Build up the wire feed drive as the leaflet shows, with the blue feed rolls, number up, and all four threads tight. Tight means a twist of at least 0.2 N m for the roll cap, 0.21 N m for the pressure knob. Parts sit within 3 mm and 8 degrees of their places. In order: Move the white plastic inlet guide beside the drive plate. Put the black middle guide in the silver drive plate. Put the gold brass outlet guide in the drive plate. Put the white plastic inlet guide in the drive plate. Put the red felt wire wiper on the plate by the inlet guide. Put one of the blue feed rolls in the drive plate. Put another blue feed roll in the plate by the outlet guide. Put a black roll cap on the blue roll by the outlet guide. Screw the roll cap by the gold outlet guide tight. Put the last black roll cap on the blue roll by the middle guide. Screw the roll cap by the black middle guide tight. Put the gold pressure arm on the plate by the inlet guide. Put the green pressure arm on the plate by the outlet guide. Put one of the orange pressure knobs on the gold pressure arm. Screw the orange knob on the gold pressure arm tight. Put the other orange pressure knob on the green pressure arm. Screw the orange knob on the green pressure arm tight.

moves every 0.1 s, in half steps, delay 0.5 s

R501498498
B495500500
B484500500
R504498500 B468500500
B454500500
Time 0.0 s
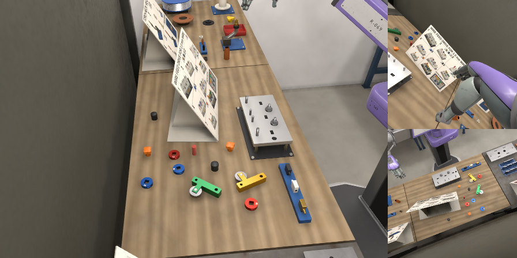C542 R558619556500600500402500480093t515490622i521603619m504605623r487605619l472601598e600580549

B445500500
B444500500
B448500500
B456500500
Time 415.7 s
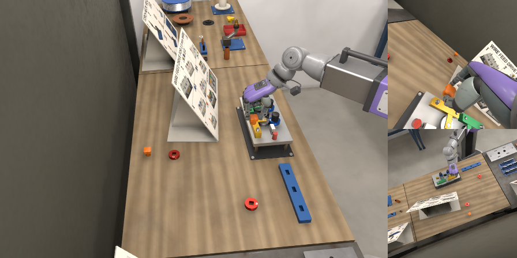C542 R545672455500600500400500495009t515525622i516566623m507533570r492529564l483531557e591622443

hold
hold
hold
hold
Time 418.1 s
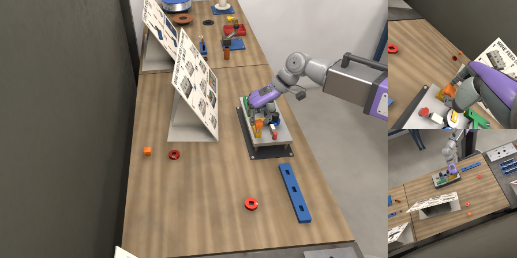C542 R548678455500600499400500492009t516525622i516566623m507533570r492529564l483531557e592627444

R500502500
R501502498
R501502498
R501502498
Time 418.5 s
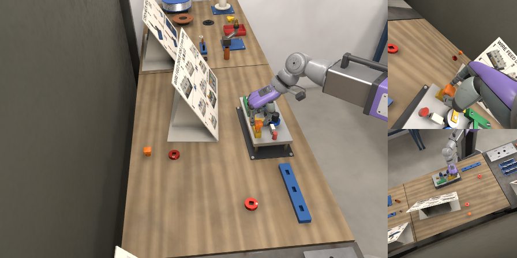C542 R548679455500600499400500492009t516525622i515566623m507533570r492529564l483531556e592627444

R500502500
R501498498
hold
hold
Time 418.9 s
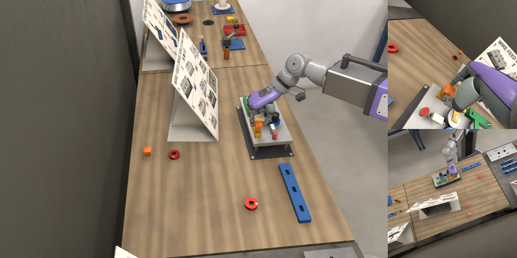C542 R548679455500600499400500492009t516525622i515566623m507533570r492529564l483531556e592628444

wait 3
Rt501511497m500500501r500500501l500500501
Rt500500499i501500500m500500503r500500503l500500502
Rt500495500i500505500m500501504r500500504l500500503
Rt496496500i504504501m500501504r500501504l500500503
Rt489500501i510500501m500501503r500501503l500500503
R500498500t484505500i515495500m500501503r500501503l500500503
Rt485508500i513493499
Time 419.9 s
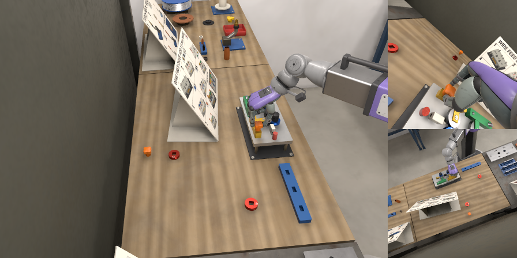C542 R548680455500600499400500492010t516525622i516567623m507533571r492529565l482531557e592628444

Rt493509500i506492499m500500502r500500502l500501502
Rt502510499i498490498m500500502
Rt509512498i494488497r500500501
Rt512509499i494491498r500500501l500500501
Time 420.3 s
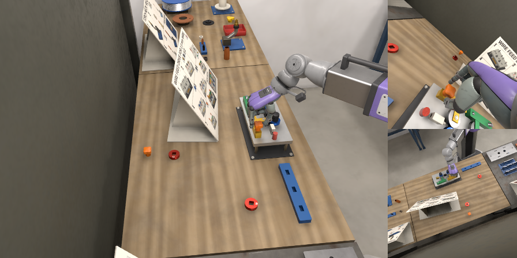C542 R548680455500600499400500492013t505523623i526568624m507534576r492530570l482531561e592628444

Rm500501501
Rt511508499i494493498
Rt512509498i494493498r500501501
Rt513509498i493493498m500500501
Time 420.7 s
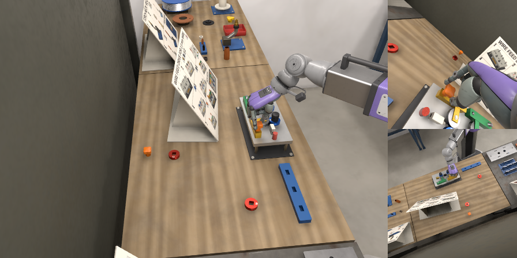C542 R548680455500600499400500492001t499531622i531558622m507534578r492530572l482532563e592628444

Rt513510497i493492497l500500501
Rt513511496i493491497
Rt513512496i494490497
Ri495489497
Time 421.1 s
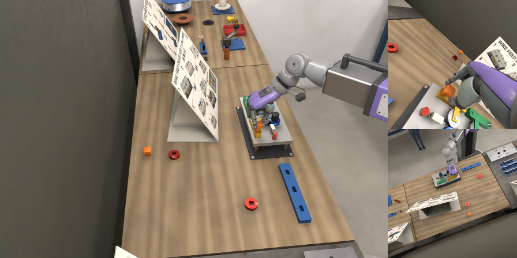C542 R548680455500600499400500492004t502528623i528560622m507535579r492530573l482532564e592628444

Rt506501500i496501500
Rt503498499i498503500
Rt502496499i500505500
Rt499497500i502504501
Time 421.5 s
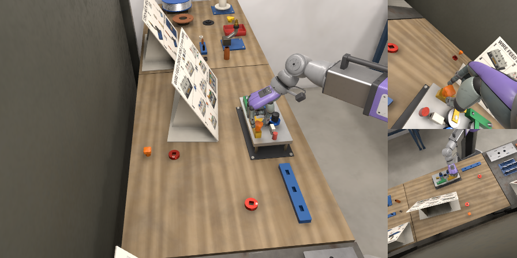C542 R547680455500600499400500491010t511525623i520565623m507535580r492531574l482532564e592628444

Rt492499500i508501501
Rt486504500i514496500
Rt484508500i515492499
Rt490509500i509492499
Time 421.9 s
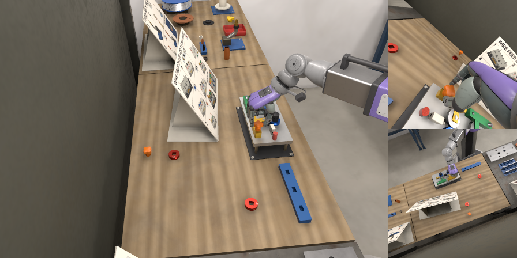C542 R548680455500600499400500491014t516522622i515568623m507535580r492531574l482532564e592628444

Rt499510500i501491499
Rt507512499i495489498
Rt510513498i493488497
Rt510509499i494492498
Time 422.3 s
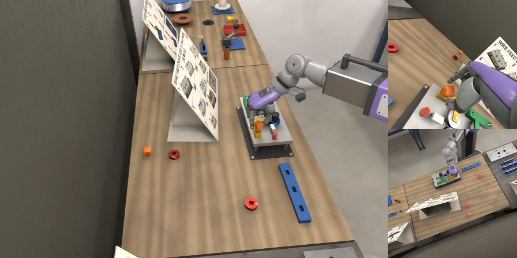C542 R548680455500600499400500492011t502524623i530566623m507535580r492531574l482532564e592628444

Rt511508499i494493498
Rt512508498i494493498
Rt512509498i493493498
Rt513509497i493493497
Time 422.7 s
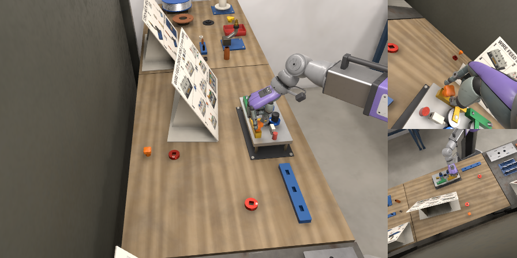C542 R548680455500600499400500492001t500531623i531558622m507535580r492531574l482532564e592628444

Rt513510497i492492498
Rt513512496i493491497
Rt511513496i494489497
Rt509514496
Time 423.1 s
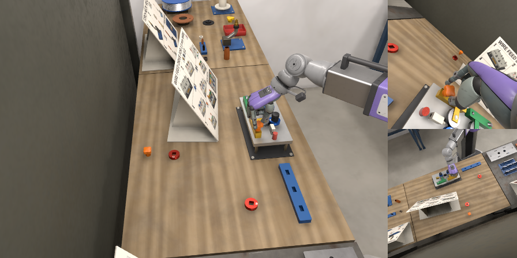C542 R548680455500600499400500492005t503528623i527561623m507535580r492531574l482532564e592628444

Rt504500499i498502500
Rt502497499i500505500
Rt500496500
Rt495498500i506502501
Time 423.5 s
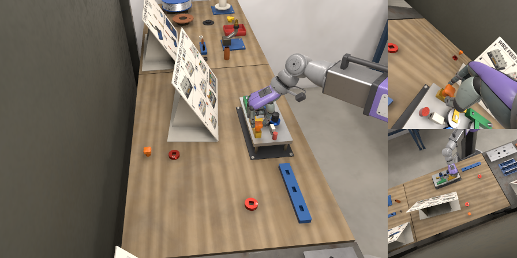C542 R548680455500600499400500491010t513524623i518565623m507535580r492531574l482532564e592628444

Rt488502500i512499501
Rt484506500i515494500
Rt486508500i511493499
Rt495509500i504492499
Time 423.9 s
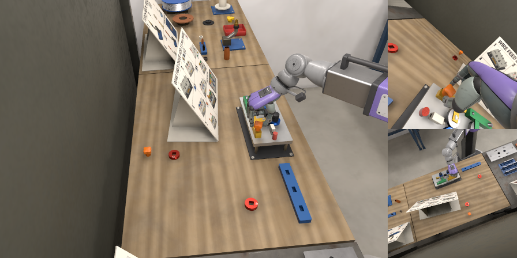C542 R548680455500600499400500492015t516522622i516569623m507535580r492531574l482532564e592628444

Rt504511499i497490498
Rt509513498i493487497
Rt511509500i494491498
Rt511508499
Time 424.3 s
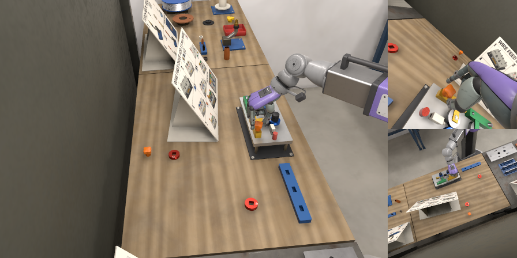C542 R548680455500600499400500492009t499526623i532565623m507535580r492531574l482532564e592628444

Rt511508499i494492498
Rt512508498i494493498
R501500498t513509498i493493498
Rt514510497i493493497
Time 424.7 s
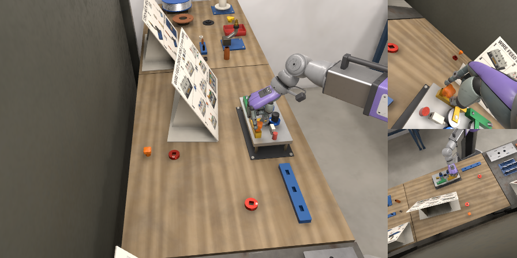C542 R548680455500600499400500492001t500531623i530559622m507535580r492531574l482532564e592628444

Rt515511496i493492497
Rt514512496i494491497
Rt512514496i496490497
Rt506501500i497501500
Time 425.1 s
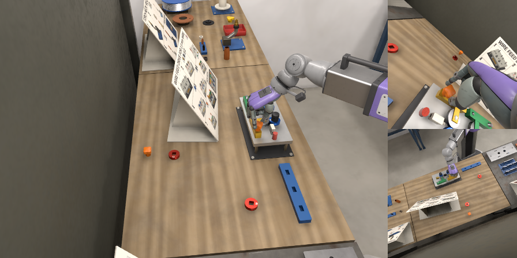C542 R547680455500600499400500491006t503527623i526561623m507535580r492531574l482532564e592628444

Rt503498499i499503500
Rt502496499i500504500
Rt498497500i503503501
Rt490500500i509500500
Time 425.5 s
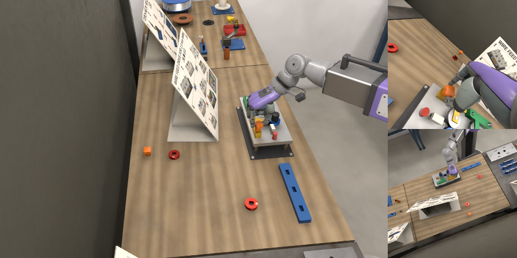C542 R548680455500600499400500491011t513524623i517566623m507535580r492531574l482532564e592628444

Rt484505500i514496500
Rt485508500i514493499
Rt492509500i508492499
Rt501510500i500491498
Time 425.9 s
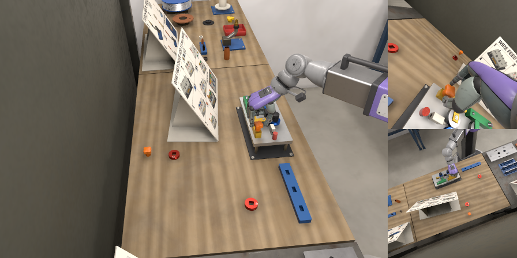C542 R548680455500600499400500492016t516521622i517570623m507535580r492531574l482532564e592628444

Rt508512499i494488498
Rt510512498i493489497
Rt510508499i494492498
Rt511508499
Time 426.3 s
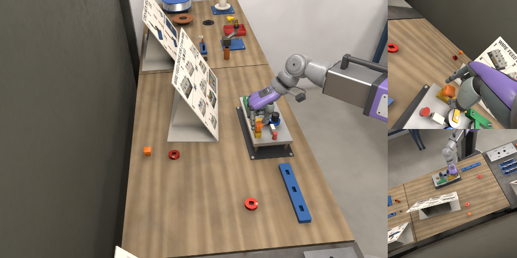C542 R548680455500600499400500492006t498528623i533563623m507535580r492531574l482532564e592628444

Rt512508498i494493498
Rt513508498i493493498
Rt513509497i492493497
Rt513510497i492492497
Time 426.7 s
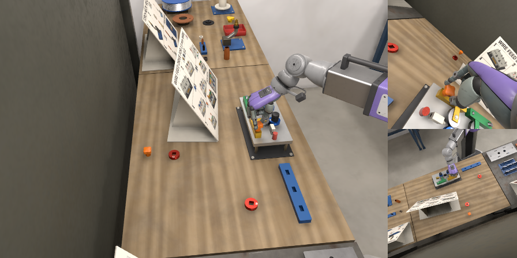C542 R548680455500600499400500492001t500531623i530558622m507535580r492531574l482532564e592628444

Rt513512496i494490497
Rt511513496i495489497
Rt509514496
Rt503499499i497502500
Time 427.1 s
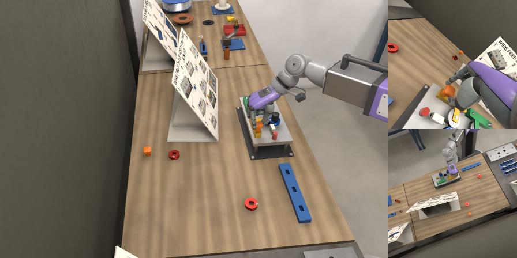C542 R548680455500600499400500491007t505527623i525563623m507535580r492531574l482532564e592628444

Rt501496500i499505501
Rt499496500i501504501
Rt493499500i507502501
Rt487503500i513497501
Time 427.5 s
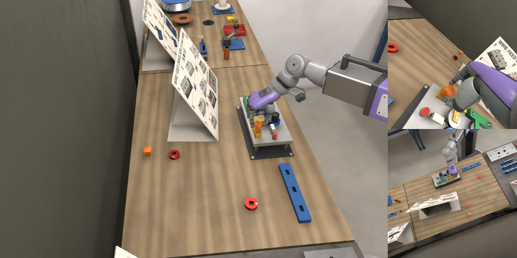C542 R548680455500600499400500491011t515524623i516566623m507535580r492531574l482532564e592628444

Rt484507500i515493499
Rt489509500i511492499
Rt497509500i503492499
Rt505511499i496490498
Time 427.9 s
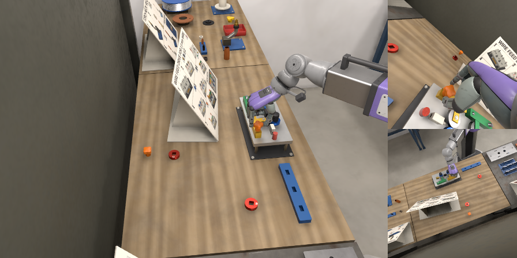C542 R548680455500600499400500492017t513521623i518570623m507535580r492531574l482532564e592628444

Rt510512498i493488497
Rt511509499
Ri495493498
Rt511508498i494493498
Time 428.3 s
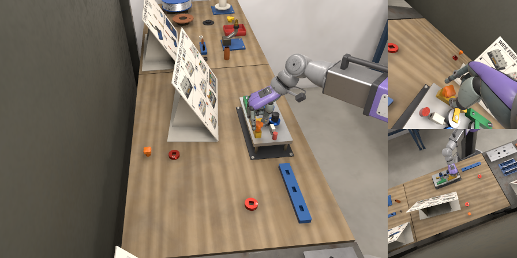C542 R548680455500600499400500492004t498529623i533562622m507535580r492531574l482532564e592628444

Rt512508498i493493498
Rt513508498i492493498
Rt514510497i493492497
Rt513511496i493491497
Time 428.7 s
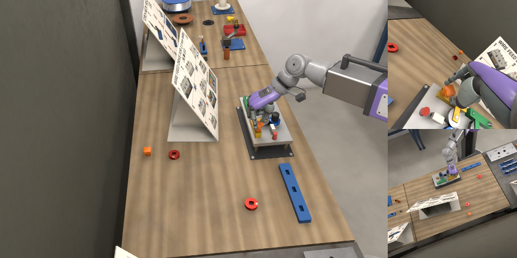C542 R548680455500600499400500492001t500530623i530559622m507535580r492531574l482532564e592628444

Rt512512496i494490497
Rt511513496
Rt505500500i497502500
Rt503497500i499504501
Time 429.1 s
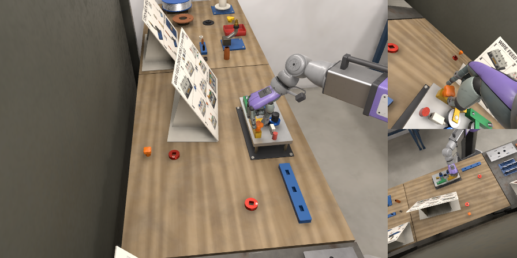C542 R548680455500600499400500491008t506526623i523563623m507535580r492531574l482532564e592628444

Rt501496500i500505501
Rt496498500i504503501
Rt489501500i511499501
Rt484505500i515494500
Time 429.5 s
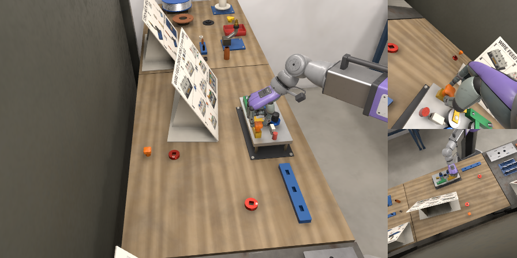C542 R547680455500600499400500491011t515524623i515566623m507535580r492531574l482532564e592628444

Rt485508500i513492499
Rt493509499i506492498
Rt503511499i499490498
Rt509512498i494488497
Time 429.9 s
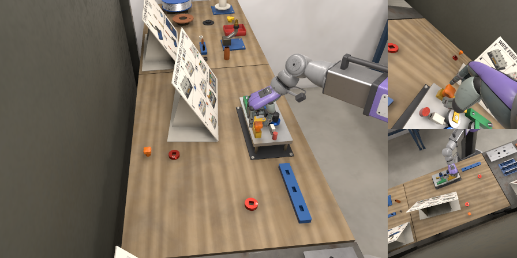C542 R548680455500600499400500492016t511521623i520570624m507535580r492531574l482532564e592628444

Rt512509499i494491498
Ri494493498
Rt511508499i494493498
Rt512508498i494493498
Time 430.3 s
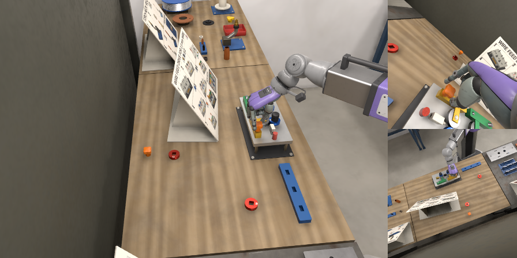C542 R548680455500600499400500492002t498530623i532560622m507535580r492531574l482532564e592628444

Rt512509498i493493498
Rt513510497i492493497
Rt514511497i493492498
Rt513512496i494490497
